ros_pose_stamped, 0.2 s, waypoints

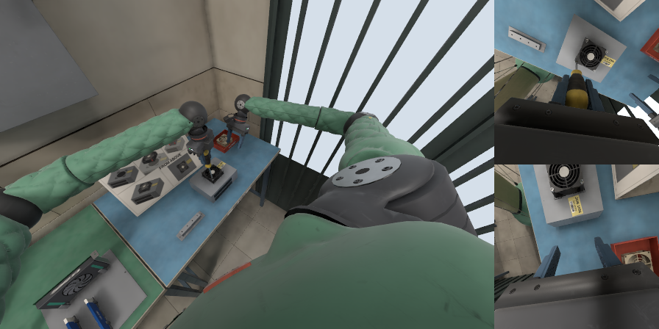R 680 -401 164, -11 41 -91, 96 28 1, 66. L 590 -202 257, 0 0 -100, 49 -87 0, 29. Base. Head -38 50. Camera 124 -54 774, 50 -39 -77, -62 -79 0
right_pose: {position: {x: 0.6796, y: -0.4010, z: 0.1640}, orientation: {x: -0.583, y: -0.782, z: -0.136, w: 0.170}}
right_gripper: {position: 0.0658}
left_pose: {position: {x: 0.5904, y: -0.2020, z: 0.2575}, orientation: {x: 0.967, y: 0.254, z: -0.002, w: 0.000}}
left_gripper: {position: 0.0288}
base: {forward: 0.0000, left: 0.0000, turn_left: 0.000}
head: {pan: -0.664, tilt: 0.872}

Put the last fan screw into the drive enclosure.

right_pose: {position: {x: 0.6795, y: -0.4007, z: 0.1640}, orientation: {x: -0.585, y: -0.782, z: -0.134, w: 0.170}}
left_pose: {position: {x: 0.5902, y: -0.2017, z: 0.2551}, orientation: {x: 0.986, y: 0.166, z: 0.000, w: 0.000}}
left_gripper: {position: 0.0000}
base: {forward: 0.0000, left: 0.0000, turn_left: 0.001}
head: {pan: -0.656, tilt: 0.872}
